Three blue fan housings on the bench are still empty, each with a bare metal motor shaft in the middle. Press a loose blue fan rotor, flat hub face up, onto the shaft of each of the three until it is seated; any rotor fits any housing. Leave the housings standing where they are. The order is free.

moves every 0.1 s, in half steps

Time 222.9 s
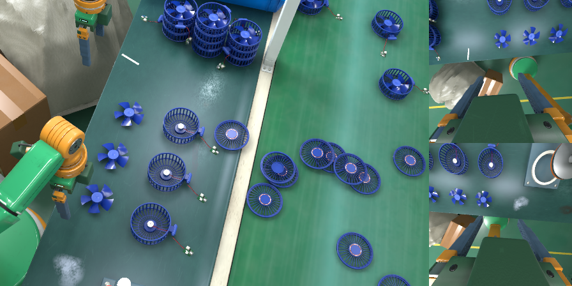C560 R468748348501600500477500403080e435701310 L468744439500600501477501403080e425690464

R497500499 L497500499500500500460
R495500489 L497512499500500496460
R492500473e490490478 L499534498498498492468
R486500456e483490464 L505560496498496486500
R484500441e476496454 L509580491495494480500
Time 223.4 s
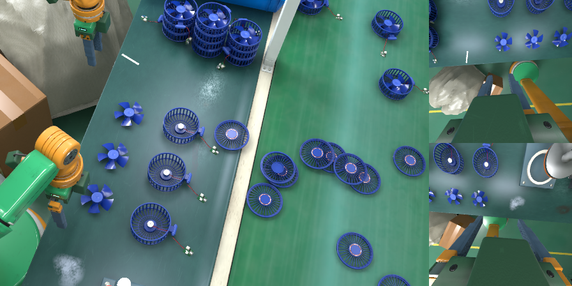C560 R467748341501600500477500403080e433700306 L469753439507600500480502402035e424696467

R481500431e469494448 L517590485495494476500
R481500425e465490448 L526594481494494474500
R481500425 L538594478494492474500
R481500431 L550590475494490474500e502562490
R485500445 L559576470496492473500e510572480
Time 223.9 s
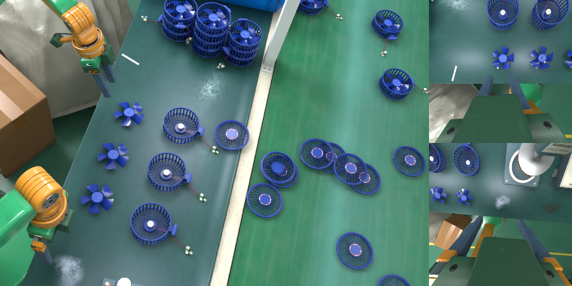C560 R463748324501600500477501403080e424699293 L479778434529596497487501401035e422720468

R488500459 L564562466494494474500
R492500473 L555546470497496479500
L539534480499496483500
R496500495 L524520489
L510510498499498494500
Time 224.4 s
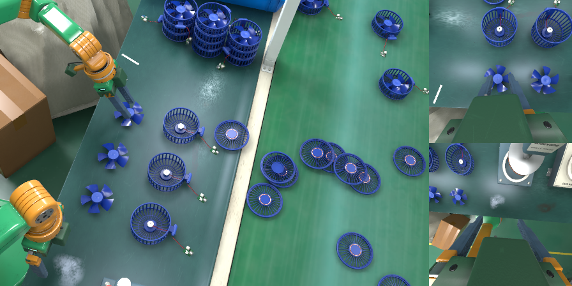C560 R462748319501600500477500403080e421699290 L490788428541591496490500401035e425735462

L503504501
R497500499
hold
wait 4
R495500498 L496498500
hold
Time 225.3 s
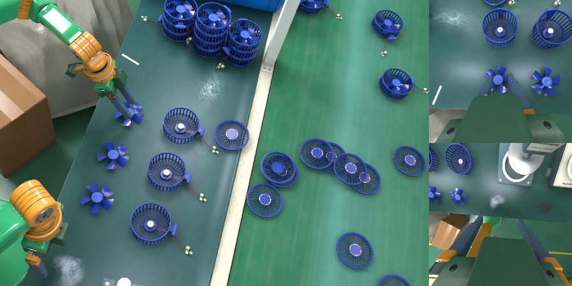C560 R462748319500600500477500403080e421699289 L491788428542591496490500400035e425735462

hold
hold
L498512505500498500500
L498526510
L498528510500498500500
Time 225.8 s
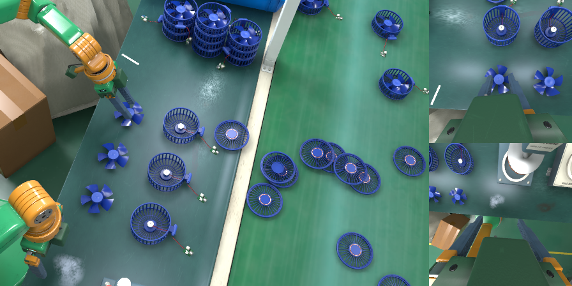C560 R461748319500600500477500403080e421699289 L490791429542591496491500400035e424736462

L496524506
L496518502
L498512501
hold
L497500499
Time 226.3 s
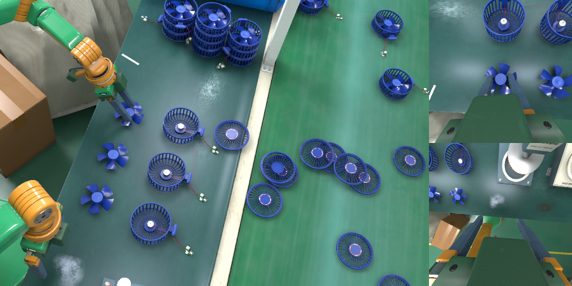C560 R461748319500600500477500403080e421699289 L490795430542591497492500400035e423737461

hold
hold
L499502498
L499504498
hold
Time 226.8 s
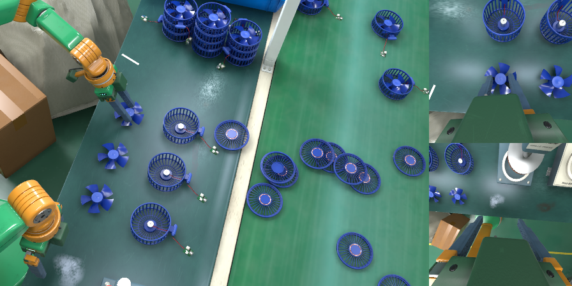C560 R461748319501600500477500403080e421699289 L490795430542591497492501400035e423738461

hold
R500500500 L497504499500500500465
hold
hold
hold
L502500499
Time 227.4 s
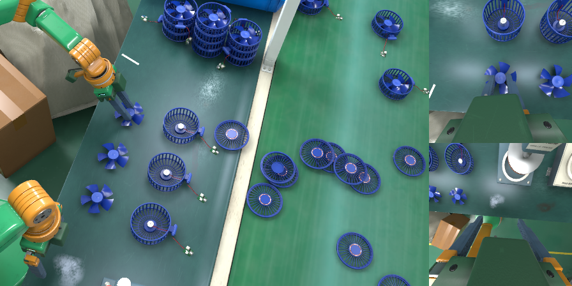C560 R461748319500600500477500403080e421699289 L490795430542591497492501400025e423738461

L504480500
L513460499
L536444492
L560440487
L586450480501500497500
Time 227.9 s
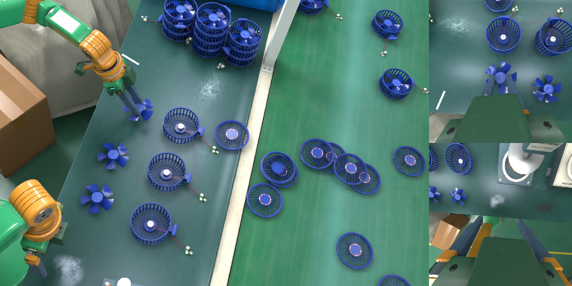C560 R461748319501600499477500403080e421699289 L497785429541591496492500400025e430737458

L602468477
L601484475
L592494479
L570500485501498493500
L549502491
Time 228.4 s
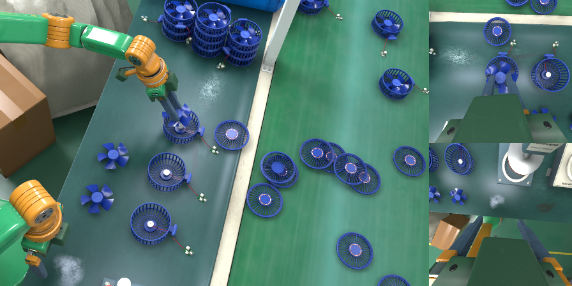C560 R462748319501600499477500403080e421699289 L521782423540591496491499400025e448735440

L526502494
L511502499
hold
hold
hold
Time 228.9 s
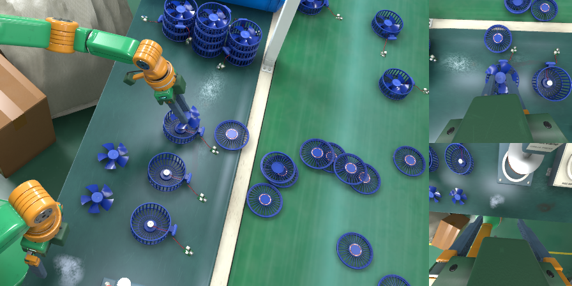C560 R461748319500600500477500403080e421699289 L524783422542591496492500400025e450735437

L493504499505500502500
L489508496509500505500
L489514496510500507500
L489522496507500506500
L492530497
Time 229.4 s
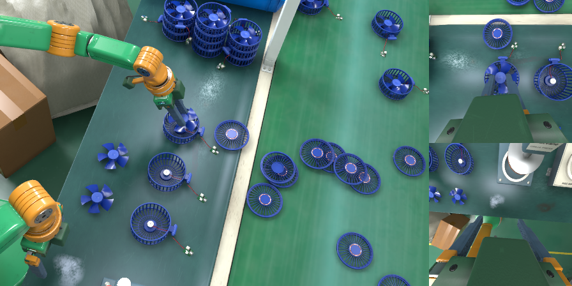C560 R461748319500600500477500403080e421699289 L523786421539592502492505400025e451735435

L496534500
L496528502
L497518499
L497512499
L497508499
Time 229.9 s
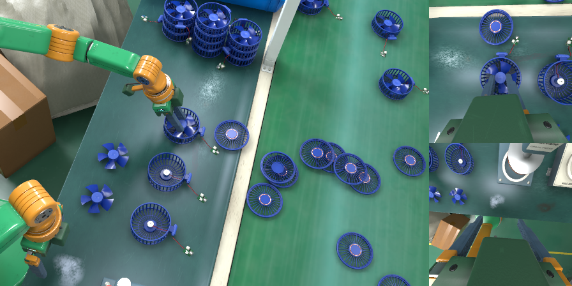C560 R461748319500600500477500403080e421699289 L523792421538592502492506401025e450737434

L496506500
L496508500
L496510500
hold
L496506500
